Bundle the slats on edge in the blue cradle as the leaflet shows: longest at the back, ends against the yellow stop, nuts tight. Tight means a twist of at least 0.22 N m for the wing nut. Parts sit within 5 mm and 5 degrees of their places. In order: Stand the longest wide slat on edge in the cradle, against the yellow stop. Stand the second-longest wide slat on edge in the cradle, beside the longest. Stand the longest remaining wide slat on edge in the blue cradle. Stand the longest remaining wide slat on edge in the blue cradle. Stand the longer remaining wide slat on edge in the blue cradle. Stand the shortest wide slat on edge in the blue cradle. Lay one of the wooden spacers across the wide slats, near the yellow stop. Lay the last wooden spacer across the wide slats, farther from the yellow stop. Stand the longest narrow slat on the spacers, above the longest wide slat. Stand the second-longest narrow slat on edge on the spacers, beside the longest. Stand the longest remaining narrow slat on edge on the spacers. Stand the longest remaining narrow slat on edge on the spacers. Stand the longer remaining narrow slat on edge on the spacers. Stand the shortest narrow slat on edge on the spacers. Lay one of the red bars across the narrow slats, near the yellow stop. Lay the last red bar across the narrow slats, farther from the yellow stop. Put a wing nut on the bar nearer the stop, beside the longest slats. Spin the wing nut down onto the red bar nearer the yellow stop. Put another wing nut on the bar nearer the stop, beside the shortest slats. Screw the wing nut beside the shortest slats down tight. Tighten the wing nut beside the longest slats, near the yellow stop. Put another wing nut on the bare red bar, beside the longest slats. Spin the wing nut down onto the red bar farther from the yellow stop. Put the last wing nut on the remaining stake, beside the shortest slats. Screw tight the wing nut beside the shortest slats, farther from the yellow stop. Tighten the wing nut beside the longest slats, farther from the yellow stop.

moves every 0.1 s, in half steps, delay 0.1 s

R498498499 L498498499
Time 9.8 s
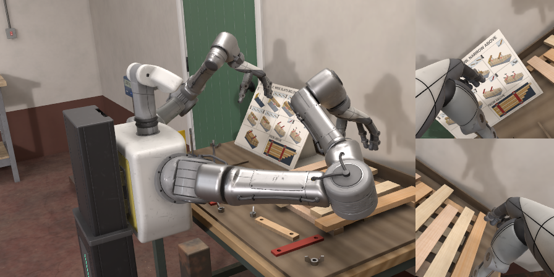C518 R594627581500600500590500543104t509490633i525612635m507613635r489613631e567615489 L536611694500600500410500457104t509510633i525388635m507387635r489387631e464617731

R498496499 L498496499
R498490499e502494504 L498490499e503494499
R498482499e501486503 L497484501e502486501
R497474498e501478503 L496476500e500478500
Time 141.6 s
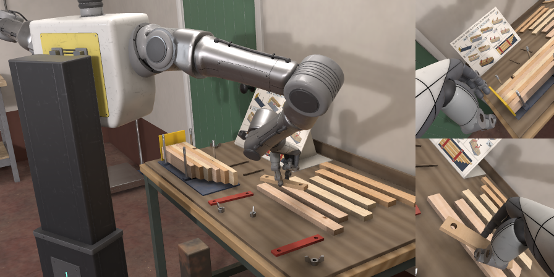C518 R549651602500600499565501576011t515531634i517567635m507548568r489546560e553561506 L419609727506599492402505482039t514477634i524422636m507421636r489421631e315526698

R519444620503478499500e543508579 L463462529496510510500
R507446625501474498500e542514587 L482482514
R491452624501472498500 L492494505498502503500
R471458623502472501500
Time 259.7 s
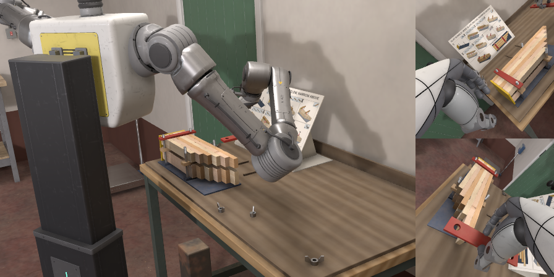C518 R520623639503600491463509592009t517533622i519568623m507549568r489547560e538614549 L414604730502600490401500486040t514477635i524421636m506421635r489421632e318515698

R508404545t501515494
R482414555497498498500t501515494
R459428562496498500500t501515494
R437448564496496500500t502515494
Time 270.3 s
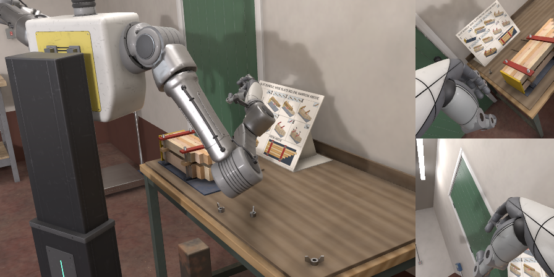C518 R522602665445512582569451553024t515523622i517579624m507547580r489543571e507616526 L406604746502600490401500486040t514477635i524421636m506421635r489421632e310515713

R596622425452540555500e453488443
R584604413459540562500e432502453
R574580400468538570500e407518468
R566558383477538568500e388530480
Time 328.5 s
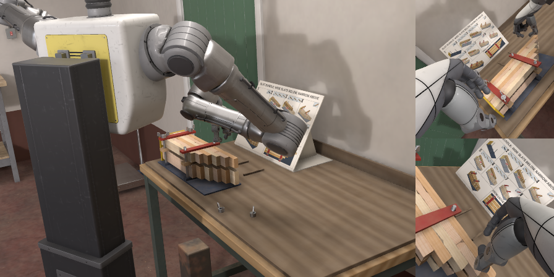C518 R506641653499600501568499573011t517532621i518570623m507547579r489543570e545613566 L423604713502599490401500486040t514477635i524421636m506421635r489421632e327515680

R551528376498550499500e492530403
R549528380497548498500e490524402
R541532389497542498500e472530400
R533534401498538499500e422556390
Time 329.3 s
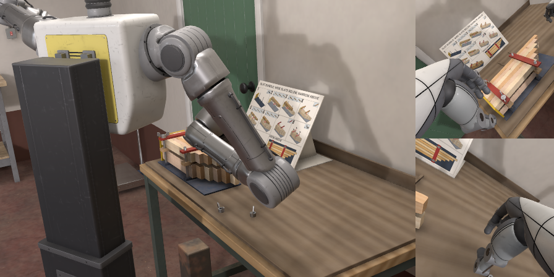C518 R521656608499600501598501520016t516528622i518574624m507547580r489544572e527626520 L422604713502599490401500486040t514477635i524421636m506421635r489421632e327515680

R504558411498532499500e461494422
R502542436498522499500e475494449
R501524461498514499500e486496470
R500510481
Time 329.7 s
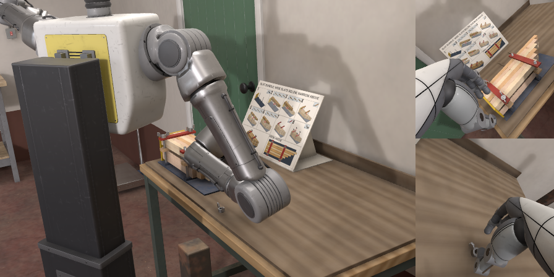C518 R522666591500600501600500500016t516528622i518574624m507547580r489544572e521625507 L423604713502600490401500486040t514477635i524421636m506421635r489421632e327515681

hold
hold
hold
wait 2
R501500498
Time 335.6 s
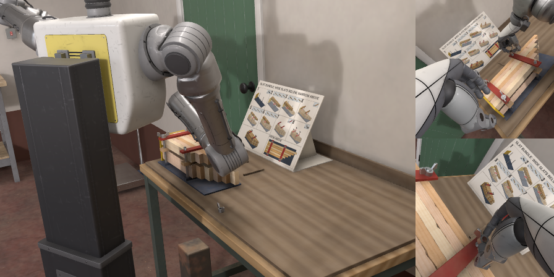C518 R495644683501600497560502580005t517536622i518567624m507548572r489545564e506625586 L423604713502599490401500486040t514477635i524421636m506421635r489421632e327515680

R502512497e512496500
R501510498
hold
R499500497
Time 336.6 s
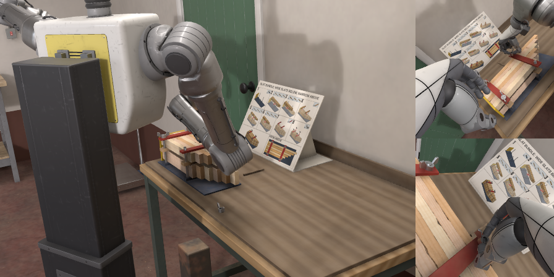C518 R495646683501600497560502580007t517535623i518567624m507548573r489545565e507625585 L423604713502599490401500486040t514477635i524421636m506421635r489421632e327515680

R502486508502488501500t500499499i500501499e529484511
R499482513502476501500t500500499i500502500e558474513
R499482516502464501500t499496499i499505500e579462516
R496484518502456501500t499493499i499508500m500499504r500499503e576460514
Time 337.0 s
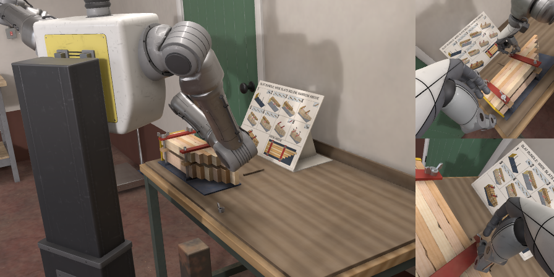C518 R495644685501600498551501586012t516530623i518569623m507548573r489545565e517620588 L422604713502600490401500486040t514477635i524421636m506421635r489421632e327515680

R491488518502452504500t498490500i498510500m500499505r500499505e557466510
R484492518502452504500t498489501i499511501m500500506r500499505e540474508
R473496528502456504500t498489504i499511504r500500504e522474521
R469498542502462501500t498489507i500511507
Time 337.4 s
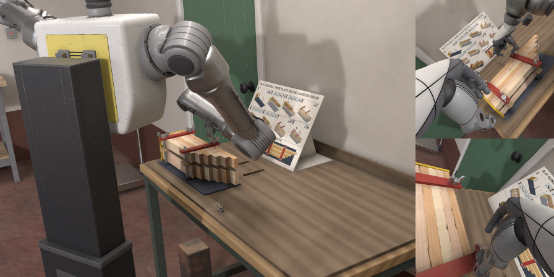C518 R492642690501600499520501598027t515520623i517581624m507547578r489543570e526614590 L423604713502600490401500486040t514477635i524421636m506421635r489421632e327515680

R487498548502472501500t497489510i500508509
R513498543502484501500t498491508i500508508
R538498526t498492504i500506504
R552498504502498501500t500498501
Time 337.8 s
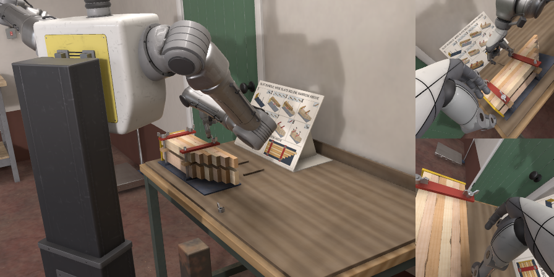C518 R491642700501600499503501600049t511506633i516594635m507548579r489544571e528609596 L422604714502599490401500486040t514477635i524421636m506421635r489421632e327515680

R550498480502498501500t500500499i500501500
R540498459t500499498m500499501
R515500446t499495498
R489500446
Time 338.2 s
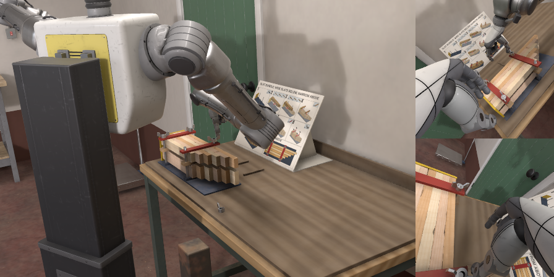C518 R499642695500600500502500600047t512508633i516596635m507547580r489544571e533611589 L423604713502599490401500486040t514477635i524421636m506421635r489421632e327515680

R465500462
R452498482
R448500508
R458500530t500500501
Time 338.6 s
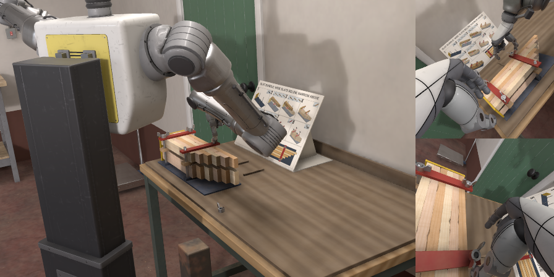C518 R492643689500600500502500600053t511502632i516596635m507547580r489544571e529614588 L423604713502600490401500486040t514477635i524421636m506421635r489421632e327515680

R480498544
R505498548t500503500e492476542
R531498538t501504500
R548498521
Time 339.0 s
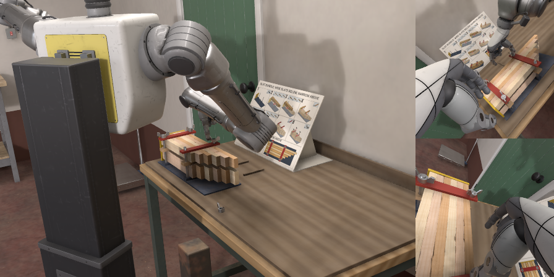C518 R489643699500600499502501600053t511502632i516596635m507547580r489544571e527610596 L422604713502599490401500486040t514477635i524421636m506421635r489421632e327515680

R553496495t501503500
R547498473t500502500
R530498452t500501500
R507500443
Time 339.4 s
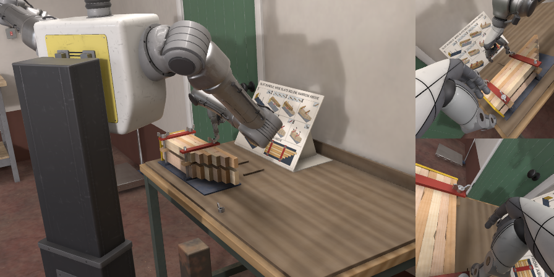C518 R499643698500600500502500600047t512508632i516596635m507547580r489544571e533610591 L423604714502599490401500486040t514477635i524421636m506421635r489421632e327515680

R481500451
R458500465t500498500
R449498492
R448500515
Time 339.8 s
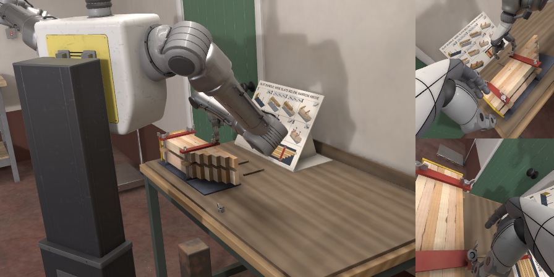C518 R494643689500600500502500600047t512508633i516596635m507547580r489544571e531614587 L423604713502600490401500486040t514477635i524421636m506421635r489421632e327515680

R465498537t500501501
R485498547
R514498546t500503500
R537498535t501505500e511476524
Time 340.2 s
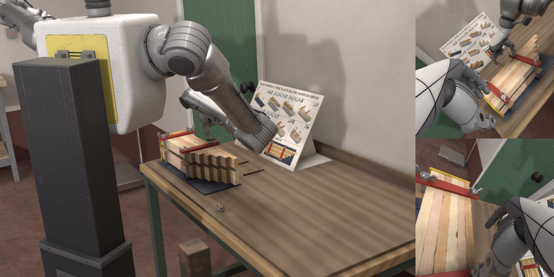C518 R488643697500600499502501600050t511505633i516596635m507547580r489544571e526611595 L422604713502600490401500486040t514477635i524421636m506421635r489421632e327515680

R552498511e525482501
R554498489t501504501e529492483
R541498464e530504467
R523498448
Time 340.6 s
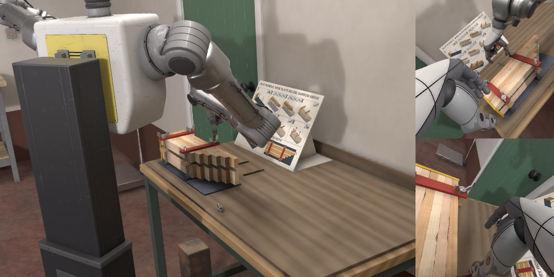C518 R498643699500600499502501600043t512511633i516596635m507547580r489544571e532609592 L423604714502599490401500486040t514477635i524421636m506421635r489421632e327515680

R496500446t500497500
R472500454t499495500
R455500474t499493500
R447498498t499493500
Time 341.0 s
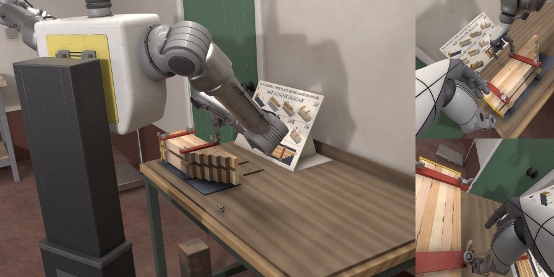C518 R496643690500600500502500600043t512511634i516596635m507547580r489544571e532613586 L423604713502600490401500486040t514477635i524421636m506421635r489421632e327515680

R453498523
R469498539t500498500
R495498549t500501500
R521498546
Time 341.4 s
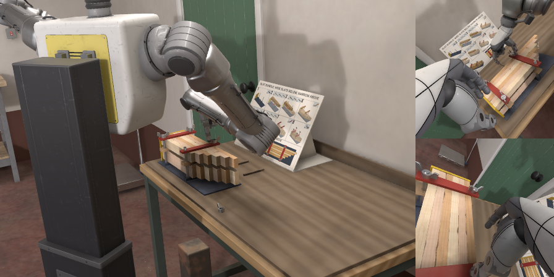C518 R488643695500600499502501600053t511502634i516596635m507547580r489544571e527612594 L422604713502600490401500486040t514477635i524421636m506421635r489421632e327515680

R542498526t501505500
R552498504t501506500
R550498480t501505500
R537498459t500502500
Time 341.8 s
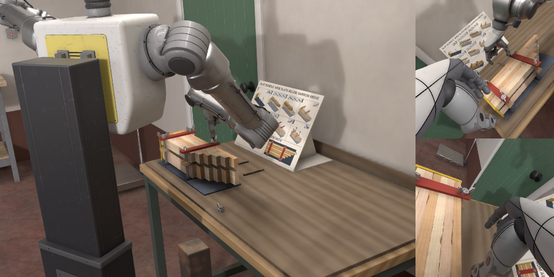C518 R496643700500600499502501600047t512508634i516596635m507547580r489544571e530610593 L423604714502599490401500486040t514477635i524421636m506421635r489421632e327515680

R515500446
R489500446e511512467
R466500460t499496500
R451498481
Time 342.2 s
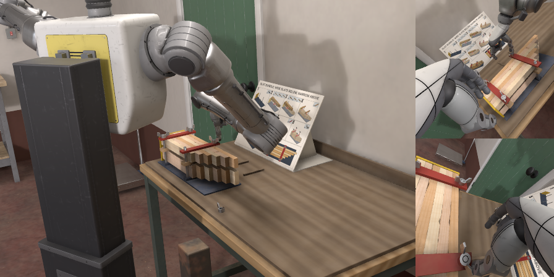C518 R498643690500600500502500600044t512511634i516596635m507547580r489544571e533612586 L423604713502600490401500486040t514477635i524421636m506421635r489421632e327515680

R448500508t499495500
R456500529
R481498542
R504494543
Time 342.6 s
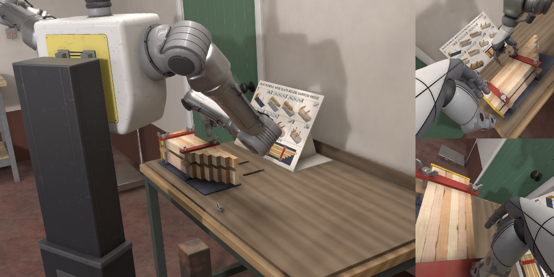C518 R488644693500600499502501600052t511503633i516596635m507547580r489544571e527612592 L423604713502600490401500486040t514477635i524421636m506421635r489421632e327515680

R510482525502506501500t501504500
R509472501502512501500t501506500
R514476462500516500500
R523486432501518498500t501505500e501532453
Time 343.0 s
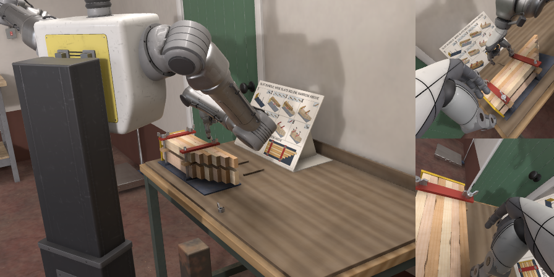C518 R490640697500600500507500600049t511506633i516596635m507547580r489544571e527612593 L423604714502599490401500486040t514477635i524421636m506421635r489421632e327515680

R528498425501520498500t500500501
R523506437500518500500
R513506463498512499500
Rt500499500
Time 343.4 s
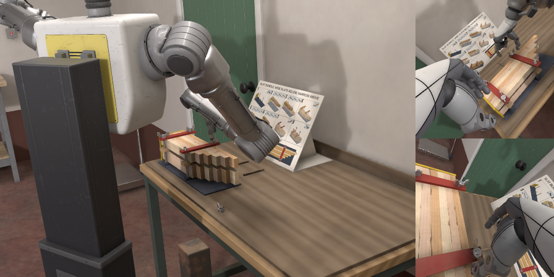C518 R495640684500600501520499598048t511507634i516596635m507547580r489544571e527618583 L423604713502600490401500486040t514477635i524421636m506421635r489421632e327515680

R501500498
hold
hold
hold
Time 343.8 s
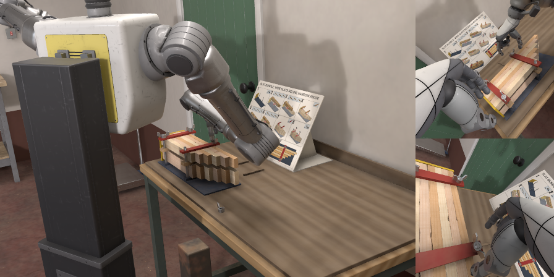C518 R495641684500600500521500598049t511506634i516596635m507547580r489544571e527618583 L423604714502599490401500486040t514477635i524421636m506421635r489421632e327515680

R501498494
R501498494
hold
hold
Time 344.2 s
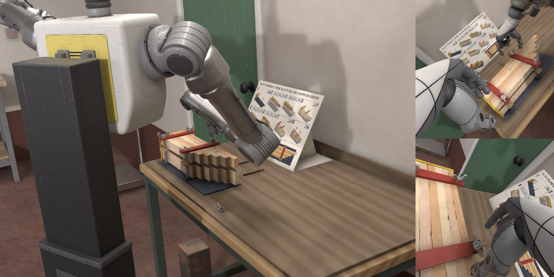C518 R495641683500600500521500598049t511506634i516596635m507547580r489544571e527618583 L423604713502600490401500486040t514477635i524421636m506421635r489421632e327515680

R522498483500504500500i500497499
R550496465500510500500t501504497i500494495
R580496446500516500500t502507494i500491492
R603498432500520500500t502509491i500490490e544502429
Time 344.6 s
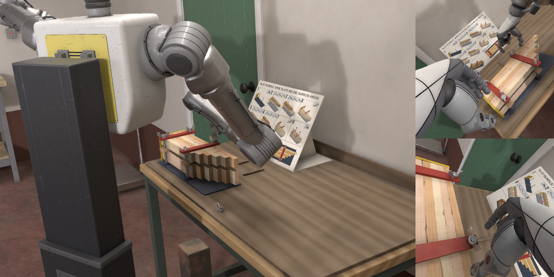C518 R502640679500600500526500597043t512509633i516590632m507547580r489544571e531619576 L423604714502599490401500486040t514477635i524421636m506421635r489421632e327515680

R615498425500524500500t502510491i500490493e550498420
R619498423500524500500t502510494i501490497
R617498425500524500500t502509497i501492499
R617498425500526500500i500497500
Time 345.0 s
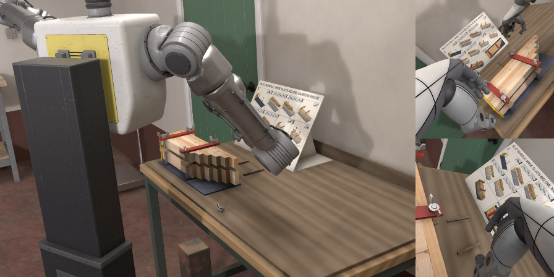C518 R526640664500600500541500591025t515521623i517578624m507547580r489544571e540619558 L423604713502600490401500486040t514477635i524421636m506421635r489421632e327515680

R617498425498526499500t501504500i501498500
R617500422498524499500t500503500i500499500e533480424
R614502418498526499500t499498501i501493498m500500499r500500499e530478422
R607504411498528499500t500501500i500499500m500501500r500499500
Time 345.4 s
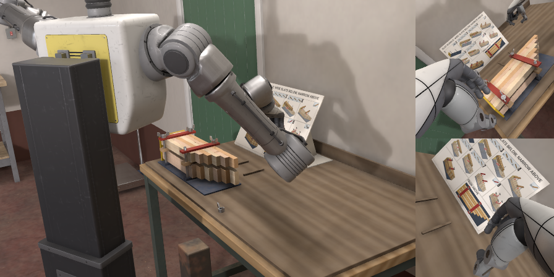C518 R550640649500600500557500582018t516526623i518574624m507547580r489544571e546615541 L423604713502599490401500486040t514477635i524421636m506421635r489421632e327515680

R582514398500532500500t500502499
R549524387501536498500r500500501
R488536391499534497500
R431542406498528499500
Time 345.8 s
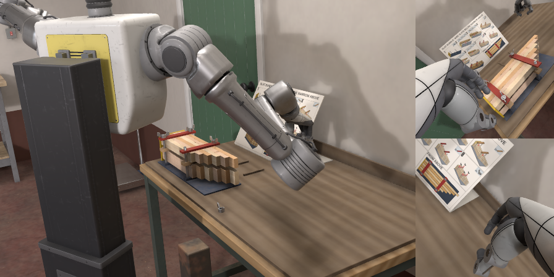C518 R565644627500600501575500566017t516527622i518573624m507547580r489543571e542617522 L423604713502599490401500486040t514477635i524421636m506421635r489421632e327515680

R393546429498522499500e421542453
R377544447498516499500e417542470
R370542459498512499500e413542481
R365540463497510501500e408540485
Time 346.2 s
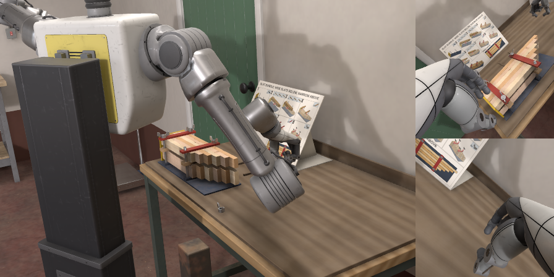C518 R543653613500600500584499555017t516528622i518574624m507548580r489543572e524625513 L423604713502599490401500486040t514477635i524421636m506421635r489421632e327515681

R365540463499510502500e405536486
R367538464499510502500e405530483
R368538465499510502500e405522483
R376536468499508502500e409514484
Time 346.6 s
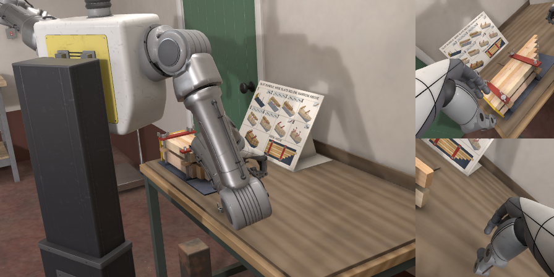C518 R516661606501600500588500548017t516528622i518574624m507548580r489543572e504631508 L423604713502599490401500486040t514477635i524421636m506421635r489421632e327515681

R403530475499506502500e427510485
R433520482499504502500e451506491
R467508489
hold
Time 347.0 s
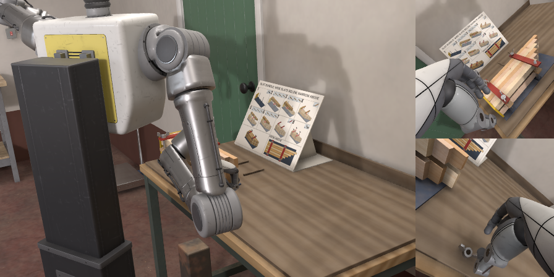C518 R498666601500600499590500545017t516528622i518574624m507548580r489543572e493632506 L422604713502599490401500486040t514477635i524421636m506421635r489421632e327515681

R499500497
R501500498
hold
hold
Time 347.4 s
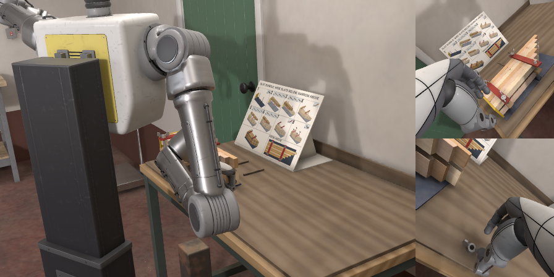C518 R498666601500600499589500545017t516528622i518574624m507548580r489543572e493632506 L423604713502600490401500486040t514477635i524421636m506421635r489421632e327515681

R500500500
hold
hold
hold
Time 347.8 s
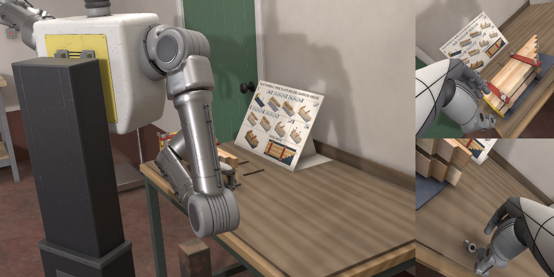C518 R498666601500600499589501545017t516528622i518574624m507548580r489543572e493632506 L423604713502600490401500486040t514477635i524421636m506421635r489421632e327515681

R499518497503500499500
R499536497503502499500
R499546497
R499542497
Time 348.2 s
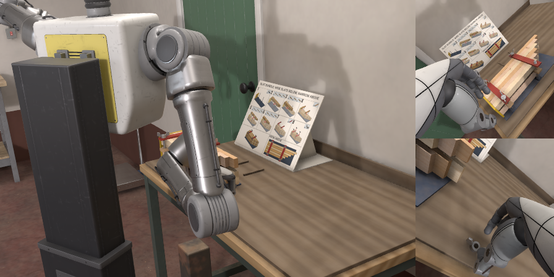C518 R497672602500600500590500544017t516528622i518574624m507548580r489543572e492632505 L423604713502600490401500486040t514477635i524421636m506421635r489421632e327515681

R499534497e507500497
R499526497
R501514498
R501504498
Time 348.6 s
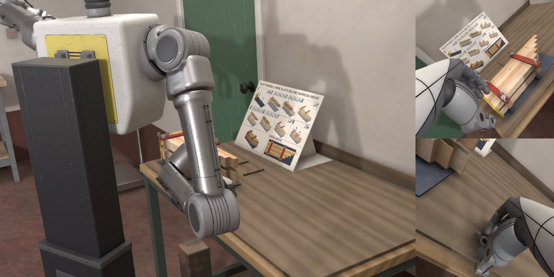C518 R497678602500600500590500544017t516528622i518573624m507548580r489543572e493632504 L423604713502600490401500486040t514477635i524421636m506421635r489421632e327515681

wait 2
R499500497t500503500i500496500
R499502497t501504500i501495500
Rt501504500
Rt501504500i501495500
